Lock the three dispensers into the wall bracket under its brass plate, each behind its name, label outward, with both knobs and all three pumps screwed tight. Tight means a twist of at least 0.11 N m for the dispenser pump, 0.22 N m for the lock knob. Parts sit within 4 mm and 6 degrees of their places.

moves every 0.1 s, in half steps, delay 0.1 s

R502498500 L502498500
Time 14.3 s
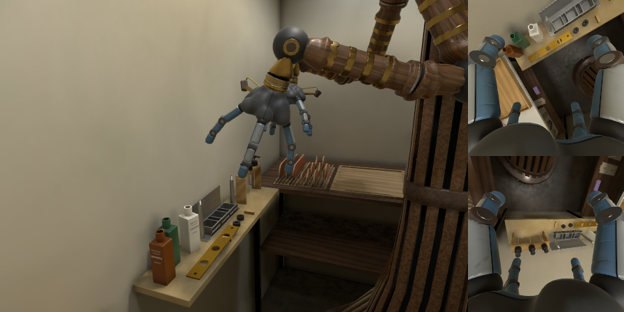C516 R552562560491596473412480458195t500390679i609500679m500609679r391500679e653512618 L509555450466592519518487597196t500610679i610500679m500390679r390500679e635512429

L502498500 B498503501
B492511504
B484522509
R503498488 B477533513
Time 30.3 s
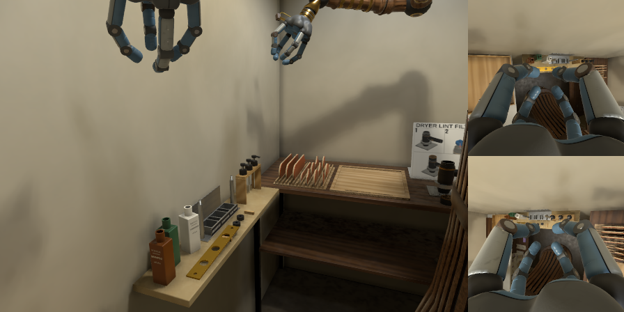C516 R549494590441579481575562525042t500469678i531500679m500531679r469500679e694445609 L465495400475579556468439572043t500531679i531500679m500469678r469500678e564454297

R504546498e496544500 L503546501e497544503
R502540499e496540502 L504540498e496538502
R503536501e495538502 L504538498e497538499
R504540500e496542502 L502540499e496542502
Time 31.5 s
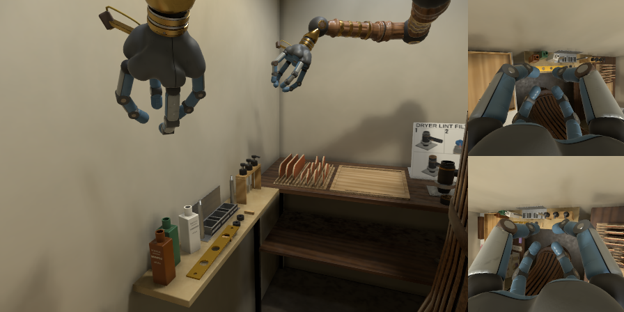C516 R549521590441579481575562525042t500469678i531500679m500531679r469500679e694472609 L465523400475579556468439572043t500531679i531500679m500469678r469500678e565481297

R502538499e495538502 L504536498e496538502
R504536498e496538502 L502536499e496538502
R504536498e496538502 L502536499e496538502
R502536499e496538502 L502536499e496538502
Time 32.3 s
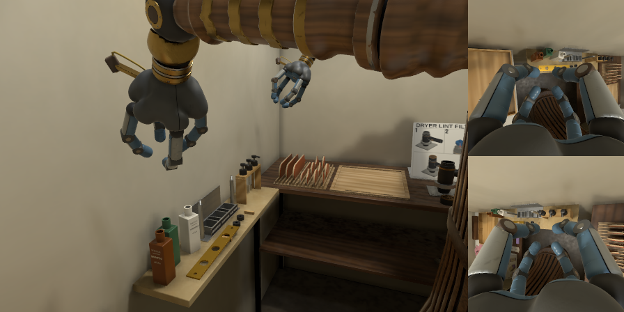C516 R549538590441579481575562525042t500469678i531500679m500531679r469500679e694489609 L465539400475579556468439572043t500531679i531500679m500469678r469500678e565498297

R504534498e496536502 L502532499e496536500
R504538498e496540502 L502536499e496540500
R502542499e496544502 L503542501e496544502
R502540499e496542502 L503540501e496542502
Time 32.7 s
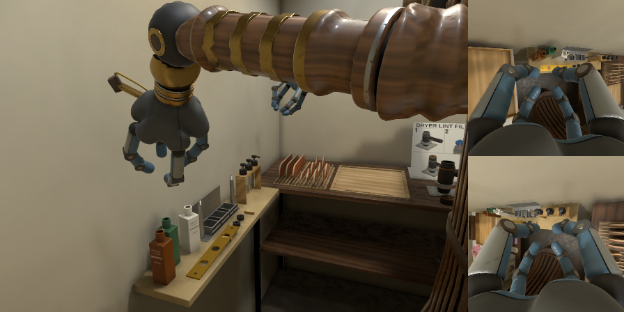C516 R549545590441579481575562525042t500469678i531500679m500531679r469500679e694495609 L465547400475579556468439572043t500531679i531500679m500469678r469500678e565504297

R502540499e496540502 L502540499e498540501
R504538498e496540502 L504538498e498538501
R504538498e496540502 L504538498e498540501
R503540501e496540502 L502538499e496540502
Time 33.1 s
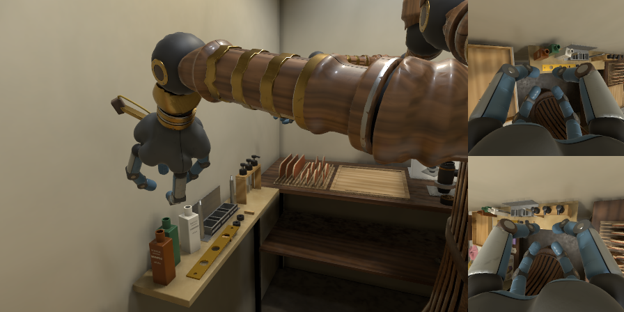C516 R549554590441579481575562525042t500469678i531500679m500531679r469500679e694504609 L465556400475579556468439572043t500531679i531500679m500469678r469500678e565513297

R503536501e495538502 L502536499e496538502
R502530499e495536502 L502530499e496536500
R502522499e495530504 L502522499e496530500
R502514499e495518502 L503514501
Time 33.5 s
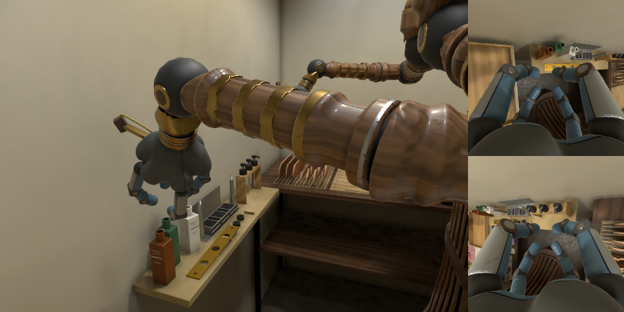C516 R549562590441579481575562525042t500469678i531500679m500531679r469500679e694514609 L465564400475579556468439572043t500531679i531500679m500469678r469500678e564523297

R504506498e498508501 L503506501
hold
hold
hold
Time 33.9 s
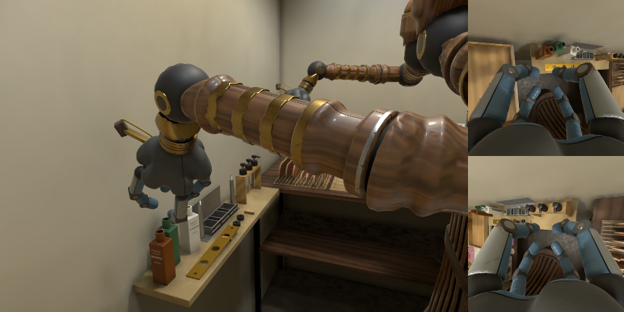C516 R549563590441579481575562525042t500469678i531500679m500531679r469500679e694515609 L465565400475579556468439572043t500531679i531500679m500469678r469500678e564524297

L498504505495514509500
L495510513490530518500
L491516519485542524500
L488520523480550529500
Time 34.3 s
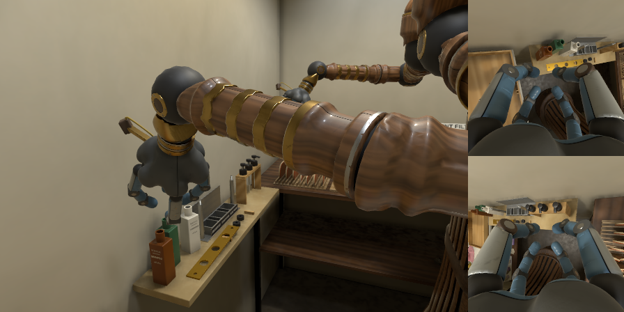C516 R549563590441579481575562525042t500469678i531500679m500531679r469500679e694515609 L464567402477580555490442580043t500531679i531500679m500469678r469500678e560524298

R502500499 L489520525479556531500
L489520525482558532500
L487518525483558532500
L487518525483558530500
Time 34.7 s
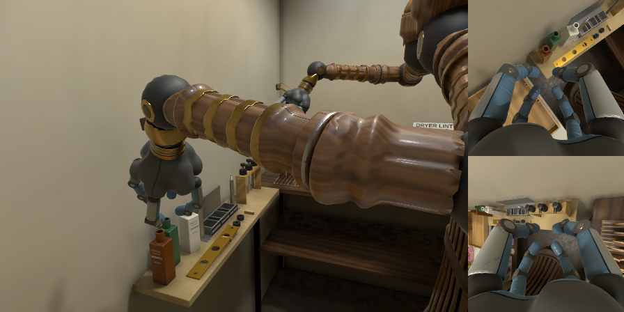C516 R549563590441579481575562525042t500469678i531500679m500531679r469500679e694515609 L461572408481583553539457581043t500531679i531500679m500469678r469500678e552523302

L487520525483558530500
L489520525483558532500
L489520525485558531500
L487518525484560529500
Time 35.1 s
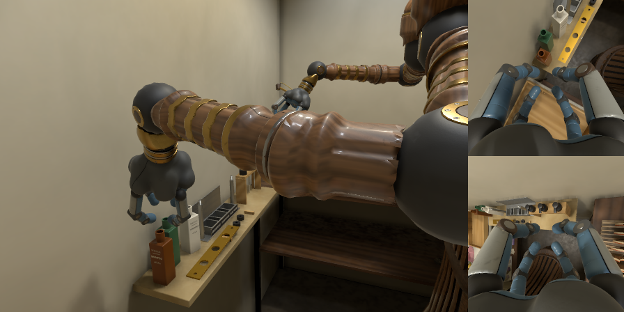C516 R549563590441579481575562525042t500469678i531500679m500531679r469500679e694515609 L458576414485585550579480558043t500531679i531500679m500469678r469500678e544522306

L487518525484560529500
L487520525486560528500
L487520525488562527500
L487520525488562527500
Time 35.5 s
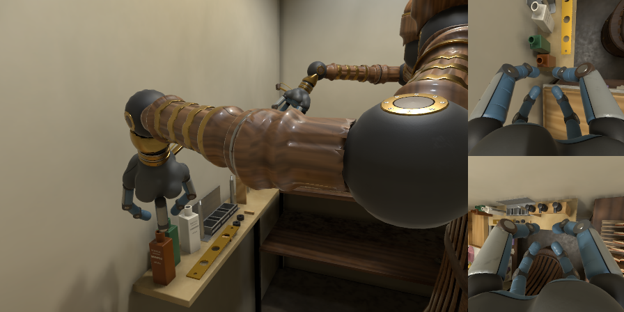C516 R549563590441579481575562525042t500469678i531500679m500531679r469500679e694515609 L454581420489588547599504516043t500531679i531500679m500469678r469500678e535520312

L489520525488562527500
L489518525490562526500e464502532
L487518525489560525500e465506533
L489518525491558524500
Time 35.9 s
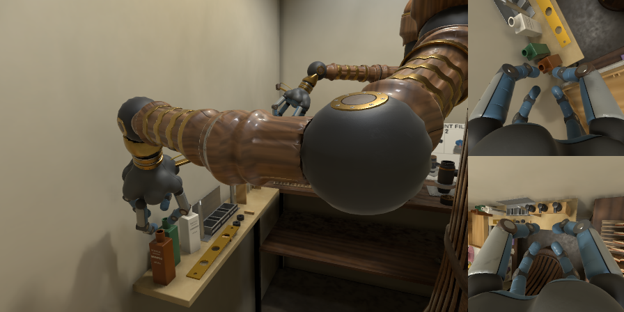C516 R549563590441579481575562525042t500469678i531500679m500531679r469500679e694515609 L452585424493589544594520474043t500531679i531500679m500469678r469500678e530520316

L491514519494548520500
L494510511495534513500
L498504505497518508500
hold
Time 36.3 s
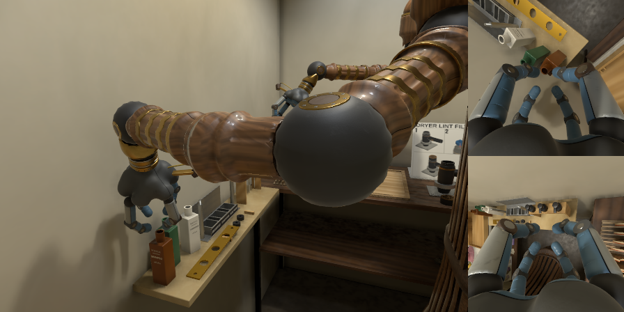C516 R549563590441579481575562525042t500469678i531500679m500531679r469500679e694515609 L450589428496591542577530444043t500531679i531500679m500469678r469500678e524520322

hold
L499520507
L495538518
L494542520
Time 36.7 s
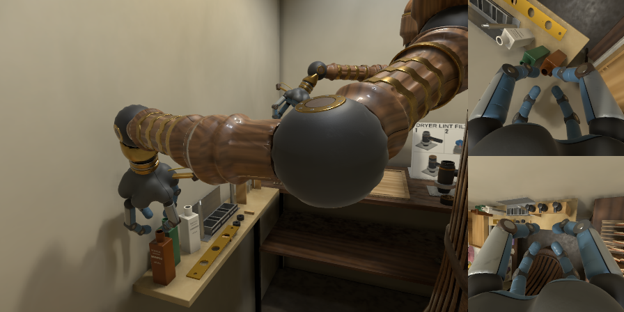C516 R549563590441579481575562525042t500469678i531500679m500531679r469500679e694515609 L449593430495591542577530444043t500531679i531500679m500469678r469500678e523523324

L497536517
L500534515
L501530513t500498500i497500500m500502500r502500500
L501518508t500495500i495500500m500504500r504500500
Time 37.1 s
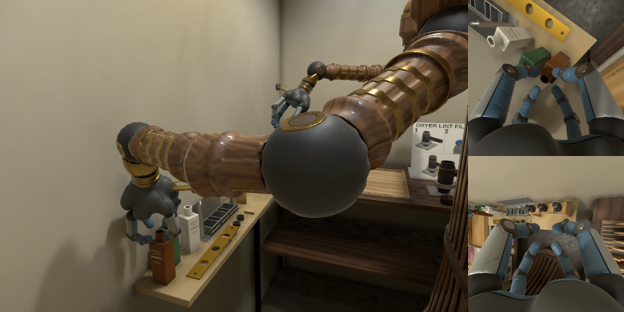C516 R549563590441579481575562525042t500469678i531500679m500531679r469500679e694515609 L448601434496591542577530444043t500531679i531500679m500469678r469500678e521527327

L503508501i496500500
L502502499500500500500t500499499i497500498m500502499r502500499
Lt500495498i491500496m500508497r508500497
Lt500492496i486500493m500513494r513500494
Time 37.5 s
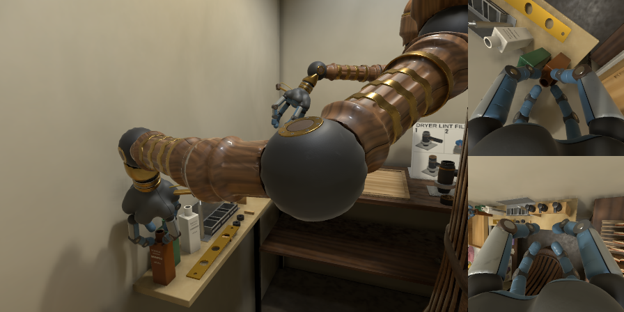C516 R549563590441579481575562525042t500469678i531500679m500531679r469500679e694515609 L448602435496591542577530444034t500527678i525500677m500474677r474500677e521527328

Li489500495m500511495r511500495
Lt500503502i506500503m500496503r494500503
L503498497t500503501i503500502m500496502r498500501
Lt500498499i495500498m500504499r505500498
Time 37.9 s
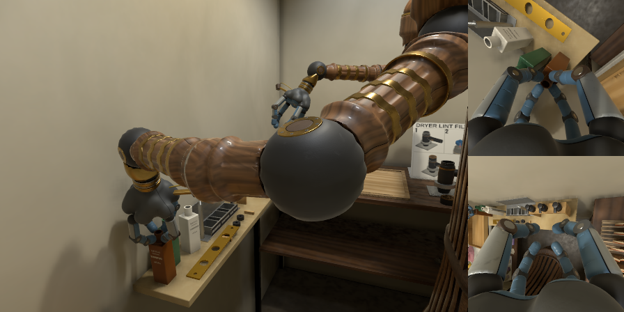C516 R549563590441579481575562525042t500469678i531500679m500531679r469500679e694515609 L448602434496591542577530444028t500524677i523500677m500477677r476500677e521527328

L501500497t500491496i486500493m500514493r515500493
Lt500491496
L502498499
Lm500510495r510500495
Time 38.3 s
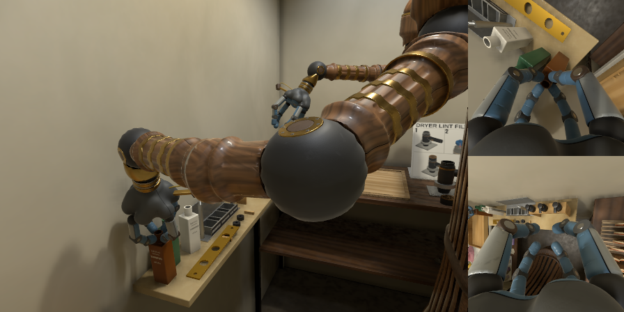C516 R549563590441579481575562525042t500469678i531500679m500531679r469500679e694515609 L448602434496591542577530444020t500520676i519500675m500481676r480500675e521527328

hold
hold
hold
L511478495500498500500
L526460490498494501500
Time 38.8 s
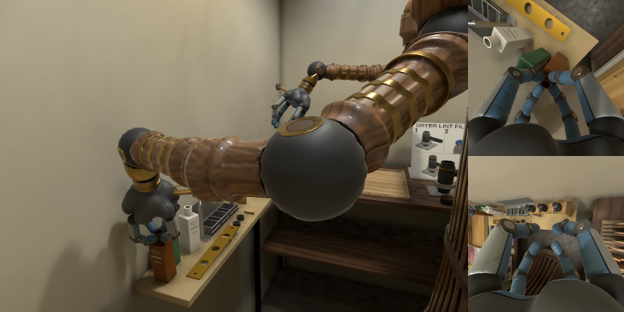C516 R549563590441579481575562525042t500469678i531500679m500531679r469500679e694515609 L448602434496591542577530444020t500521676i519500675m500481675r480500676e521527328

L559464485495484498500m500509495
L588482487492472497500e534494463
L584490515492462497500i490499495e520518487
L567492551490454498500e486520522
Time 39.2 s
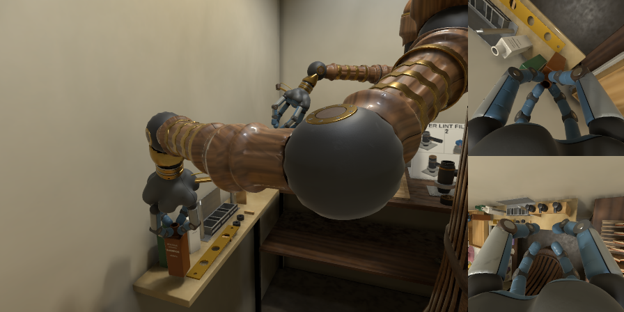C516 R549563590441579481575562525042t500469678i531500679m500531679r469500679e694515609 L464595433489593535587526459020t500521676i519501675m500481675r480500676e527525320

L554494572490452498500r511499494e457512550
L546494582491450500500e445516568
L544492588492450501500e438522587
L545490591493448503500e434524602
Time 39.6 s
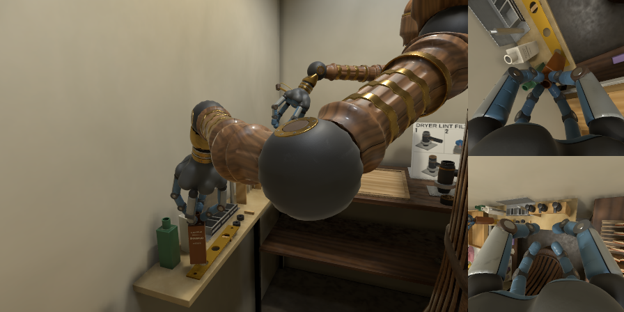C516 R549563590441579481575562524042t500469678i531500679m500531679r469500679e694515609 L473594448479595524596524489020t500521676i519501675m500481675r480500676e520527329

L546490593496446506500e437530618
L547490595498444510500r511500494e443534631
L547492595499444512500m501508496e448534644
L546492593499446513500e459534652
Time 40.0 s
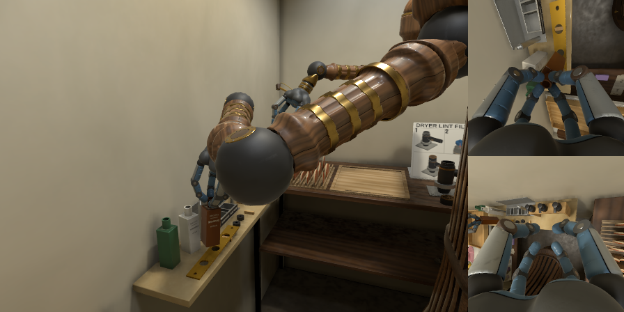C516 R549563590441579481575562525042t500469678i531500679m500531679r469500679e694515609 L483592471466594508590530532020t500521676i519501675m500481675r480500676e504536361

L543494590502448514500e474534652
L539494588503448516500e480518651
L517496587504450518500e472472647
L483496589505450520500e467434642
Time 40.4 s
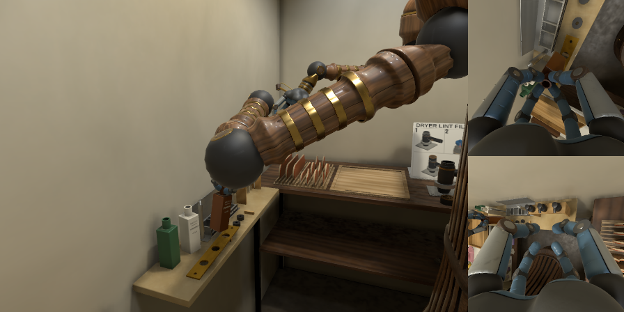C516 R549563590441579481575562524042t500469678i531500679m500531679r469500679e694515609 L490591490455589494566538564020t500521676i519501675m500481675r480500676e499537394

L459494571506460517500e475430605
L455496542505478511500e483440560
L467496515505490506500e490462522
Le495482504
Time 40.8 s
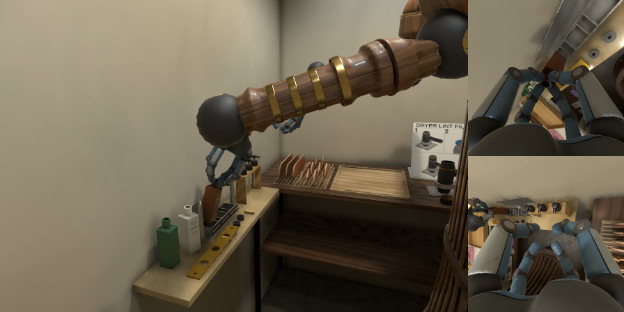C516 R549564591441579481575562524042t500469678i531500679m500531679r469500679e694515609 L481591502448584485547542578020t500521676i519501675m500481675r480500676e495525410

L499498494
hold
hold
hold
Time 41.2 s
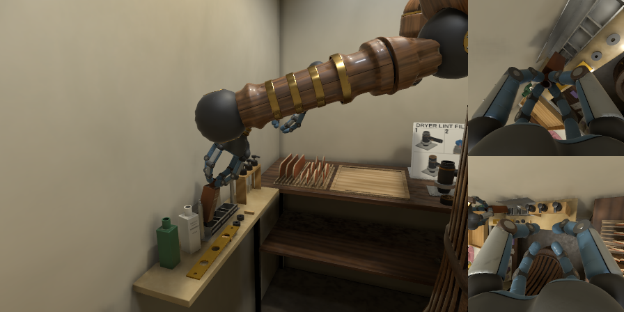C516 R549563590441579481575562524042t500469678i531500679m500531679r469500679e694515609 L481591501448584486547541578020t500521676i519501675m500481675r480500676e494524409

Lm500508496
L500498500
hold
L501498497
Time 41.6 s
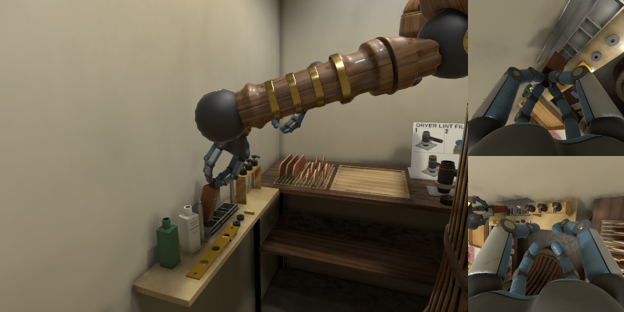C516 R549563590441579481575562524042t500469678i531500679m500531679r469500679e694515609 L480591502448585486547541578020t500521676i519500675m500481675r480500676e494524410

hold
hold
L501500497501502497500
L500502496504506489500e493482485
L500504491506506484500e490470478
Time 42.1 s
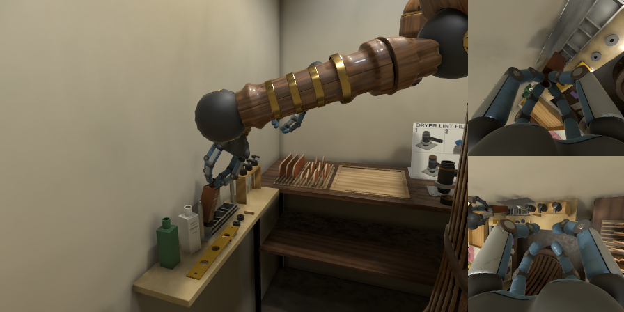C516 R549563590441579481575562524042t500469678i531500679m500531679r469500679e694515609 L481591502451586488550539577020t500521676i519500675m500481675r480500676e494523408

L500506491504504489500m501508496e495484485
L502508495e500502496
L504508498e502506504
L504506498e501504508
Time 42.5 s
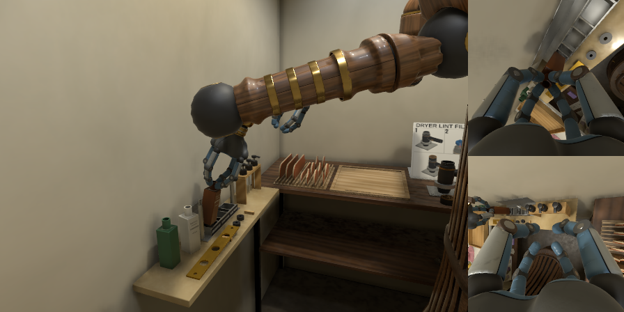C516 R549563590441579481575562524042t500469678i531500679m500531679r469500679e694515609 L481593501455589490553535577020t500521676i519500675m500481675r480500676e493521405

L506504499
L509502500
L512500501
L511500500
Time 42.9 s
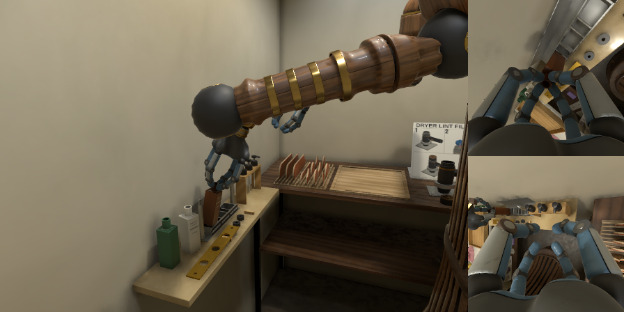C516 R549563590441579481575562524042t500469678i531500679m500531679r469500679e694515609 L482594502455589490553535577020t500520676i519500675m500481675r480500676e493521406

L503502497501500497500
L496504495502500495500
L491504495503500492500
L491504495503500492500
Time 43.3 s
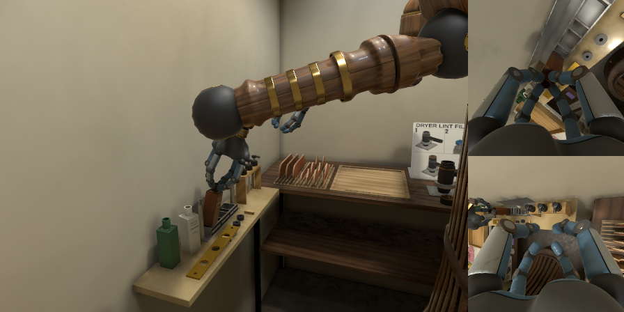C516 R549563590441579481575562524042t500469678i531500679m500531679r469500679e694515609 L482595502458590491554533577020t500520676i518500675m500481675r480500676e493522405

L491502495504500494500
L491504495502500495500r512499494
L490504493502500495500
L490504493502500495500m500507496
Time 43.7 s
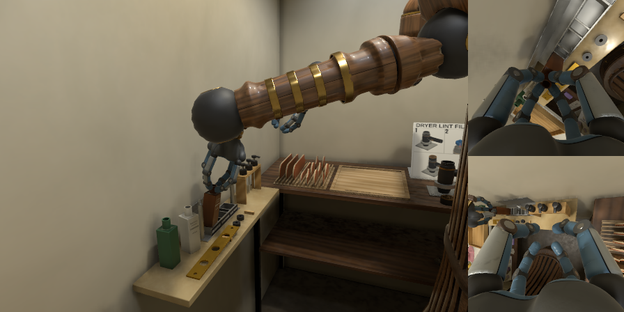C516 R549563590441579481575562524042t500469678i531500679m500531679r469500679e694515609 L480597501462592493556529578020t500520676i519500675m500481675r480500676e493523403

L491502495504500494500
L491502495504500494500i490498495
L490504493502500495500
L491504495502500495500
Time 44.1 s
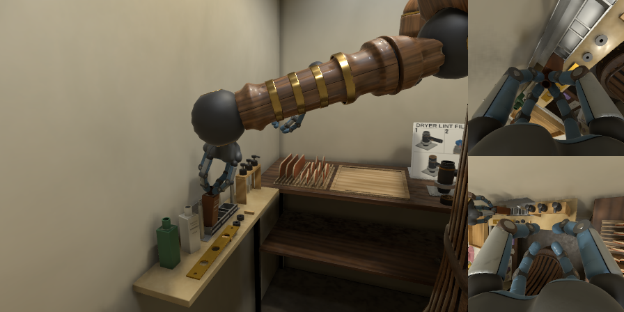C516 R549563590441579481575562524042t500469678i531500679m500531679r469500679e694515609 L478598500466594494557525578020t500520676i519500675m500481675r480500676e494524400

L491504495502500495500i490499495
L491504495503500497500
L493506494503500497500r511500493
L496508495
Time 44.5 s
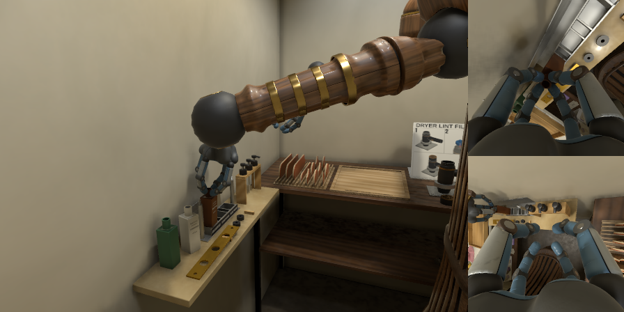C516 R549563590441579481575562524042t500469678i531500679m500531679r469500679e694515609 L476599500469595496558522579020t500520676i519500676m500481675r480500676e494524399

L496508495501500497500
L496508495501500497500r511500494
L494506496501500497500
L496504495
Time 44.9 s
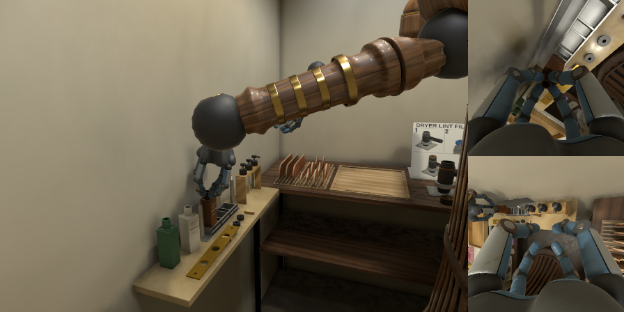C516 R549563590441579481575562524042t500469678i531500679m500531679r469500679e694515609 L475601500471596496558521579020t500520676i519500676m500481675r480500675e494526398

hold
hold
L501500497502500504500m500507497r510500495
L503498497502500505500t500498499i496500498m500503499r505500498
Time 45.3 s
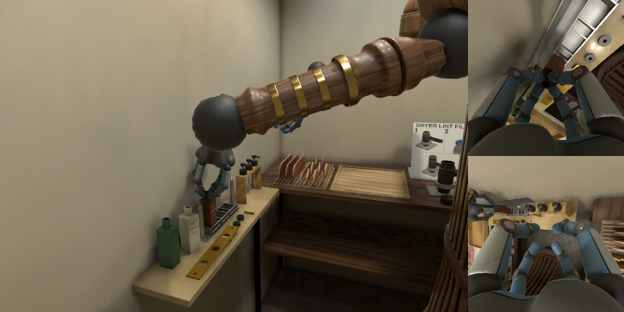C516 R549563590441579481575562524042t500469678i531500679m500531679r469500679e694515609 L474601500471596497558521579020t500520676i519500676m500481675r480500675e494526398

L503496497502500505500t500501500i501500500m500499500r499500500
L505490498502500505500
L510472498t500502500i501500500m500499500r498500500
L516454493t500499500i499500500m500501500r501500500
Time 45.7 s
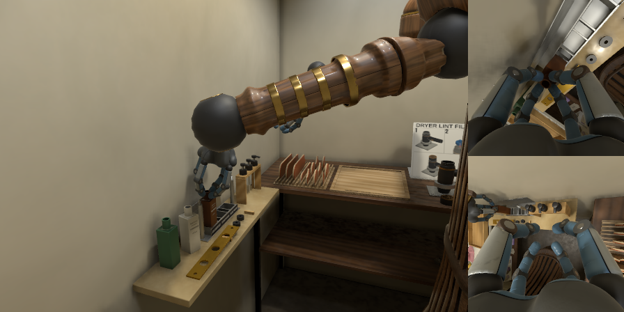C516 R549563590441579481575562524042t500469678i531500679m500531679r469500679e694515609 L475599500468595498557521579023t500522676i521500676m500479676r478500676e494525397

L524442471t500501500i501500500m500499500r499500500e496484477
L526442451504496500500t500503500i504500500m500496500r497500500
L515460445514474498500t500507502i508500502m500492502r493500502
L500480447523452498500t500507502i508500502m500492502r493500502
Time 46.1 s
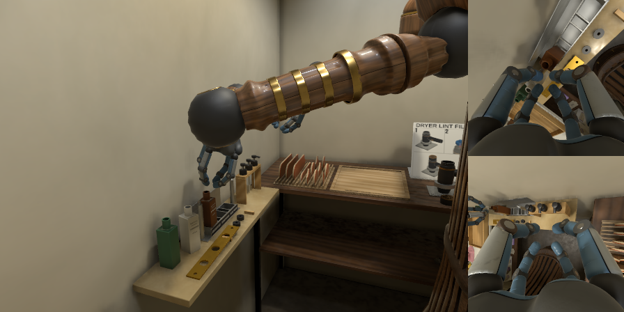C516 R549563590441579481575562524042t500469678i531500679m500531679r469500679e694515609 L479588492468595501551517584030t500525676i524500677m500476676r476500676e494523387

L489494457529442496500t500506502i507500502m500494502r494500502
L485500467531438495500m500496501
L485502472531438495500r497500501e531564462
L486502473530438493500m500498501r498500501
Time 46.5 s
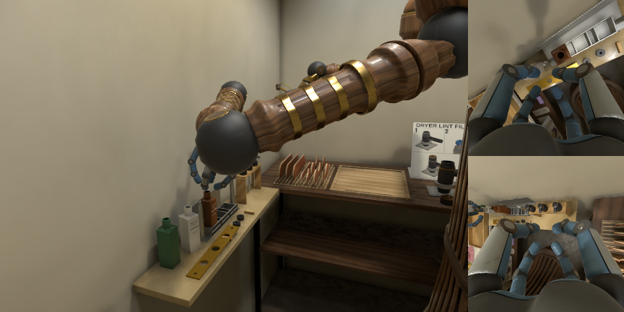C516 R549563590441579481575562524042t500469678i531500679m500531679r469500679e694515609 L476587484469595508508494600042t500531678i531500678m500470678r470500678e500535375

L487502471530438493500
L486502469530440493500
L486502469531440491500
L485502472530440489500
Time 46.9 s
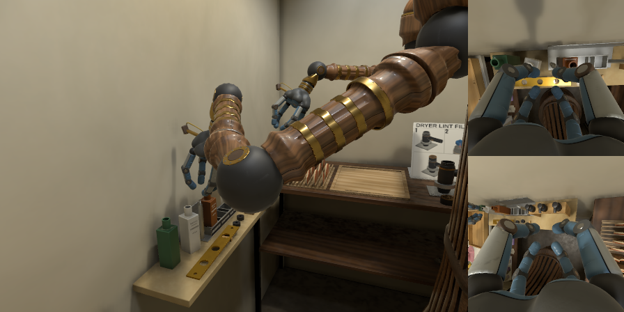C516 R549563590441579481575562524042t500469678i531500679m500531679r469500679e694515609 L473588479470594516461473588043t500531678i531500679m500469679r469500679e508548368

L485502472529440487500e548566485
L487502471531440486500
L487502471530440484500
L485502472528440483500
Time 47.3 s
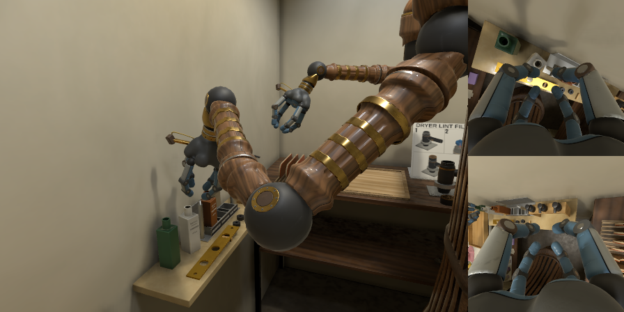C516 R549563590441579481575562524042t500469678i531500679m500531679r469500679e694515609 L470588473472593524423463552043t500531678i531500679m500469679r469500679e520562364

L485504472528442483500
L486504473528444483500
L490502478522456486500
L492500482515468489500
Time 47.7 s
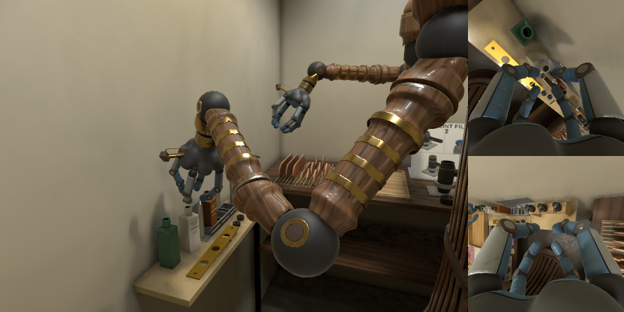C516 R549563590441579481575562524042t500469678i531500679m500531679r469500679e694515609 L467589468472591531406468510043t500531678i531500679m500469679r469500679e530573364

L498498490506484495500
L500498496
L501500497
L501500497500500500500
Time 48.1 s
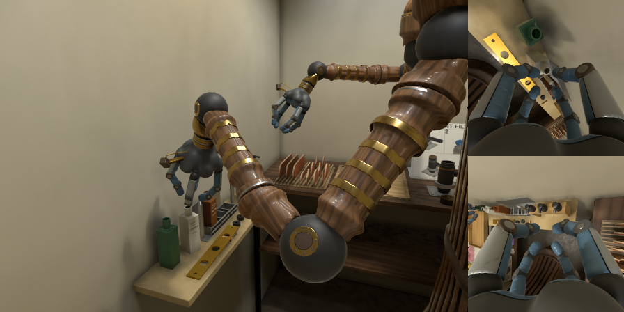C516 R549563590441579481575562524042t500469678i531500679m500531679r469500679e694515609 L466589467472591532405470502043t500531678i531500679m500469679r469500679e531574365

L499502498
L494518505
L488536512
L489540514
L490536511
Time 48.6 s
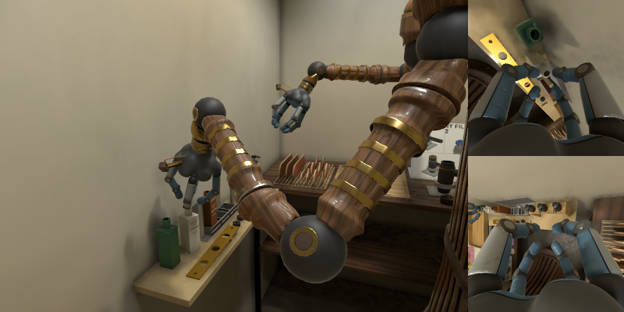C516 R549563590441579481575562524042t500469678i531500679m500531679r469500679e694515609 L464594469473591532404471502043t500531678i531500679m500469679r469500679e532575366

L491532509
L491530509t500498500i498500500m500503500r502500500
L495520504t500499500m500502499
L500508500t500495498i493500497m500508497r507500497
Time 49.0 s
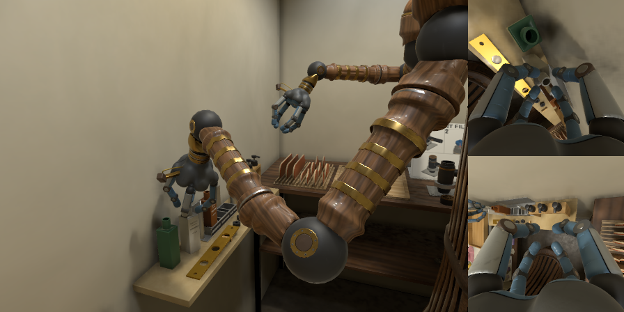C516 R549563590441579481575562524042t500469678i531500679m500531679r469500679e694515609 L462602472473591532404471502041t500530678i530500679m500470679r470500679e533577368

Lt500497500i497500500m500503500r503500500
Lt500497499i495500498m500505498r505500498
Lt500501502i502500502m500498502r498500502
L501500497t500496501i496500501m500504501r504500501
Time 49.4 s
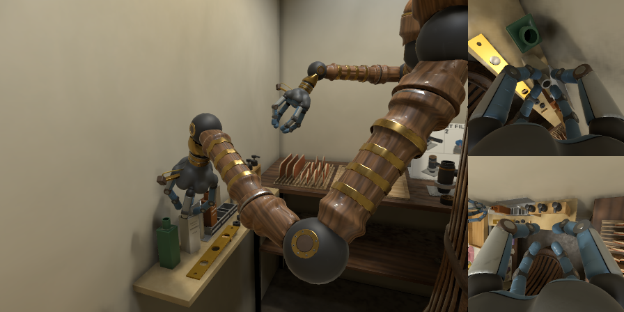C516 R549563590441579481575562524042t500469678i531500679m500531679r469500679e694515609 L462602472473591532405470502032t500527678i525500677m500475677r475500677e533577368

Lt500490501i491500502m500509502r509500502
Lt500488500i489500500m500511500r511500500
Lt500496499i495500498m500505498r505500498
L500500496t500494495i490500493m500511493r510500493
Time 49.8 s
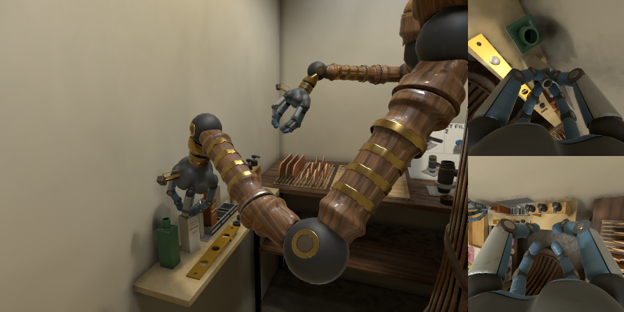C516 R549563590441579481575562524042t500469678i531500679m500531679r469500679e694515609 L462602472472591532405470502022t500520680i521500680m500479681r479500681e533577368

Lt500490492i484500489m500517488r516500489
Lt500489493i483499490
Li484499491m500516491
Lt500491495r513501493
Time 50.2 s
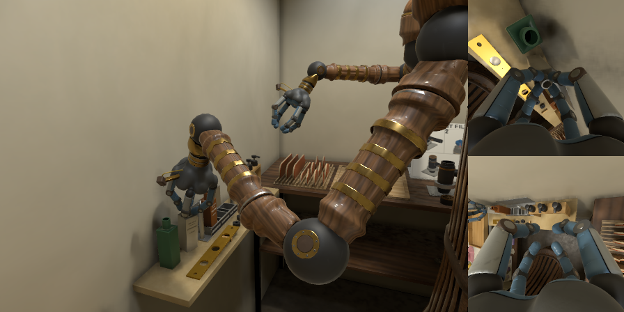C516 R549563590441579481575562524042t500469678i531500679m500531679r469500679e694515609 L462602472473591532405470502019t500519677i520501678m501480678r481499677e533577368

L502500499
Li484498491
L501500497
hold
hold
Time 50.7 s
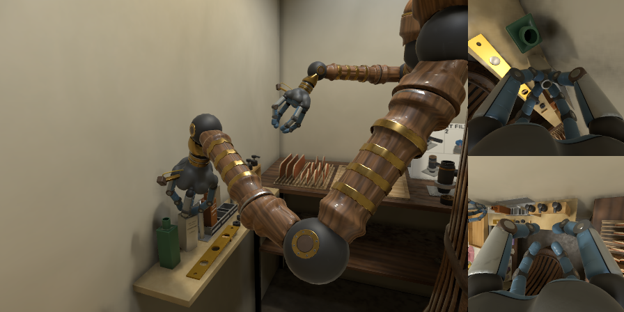C516 R549563590441579481575562524042t500469678i531500679m500531679r469500679e694515609 L462602472472591532405470502019t500519677i520501678m501480678r481499677e533577368

L508478494
L517458490
L541450479500498500500
L569450467e508498470
